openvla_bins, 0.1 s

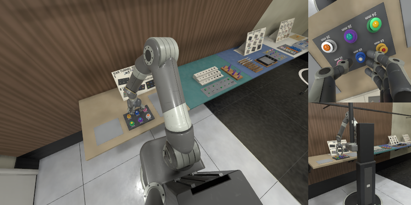R -158 70 931, 0 57 82, -100 0 0, 37, tips 0 -31 176, 30 28 178, 0 29 179, -30 28 178. Base. Camera 871, 0 -57 -82

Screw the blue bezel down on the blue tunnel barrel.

128 130 131 127 103 92 62 128 128 128 128 128 128 128 128 128 128 128 128 128 128 128
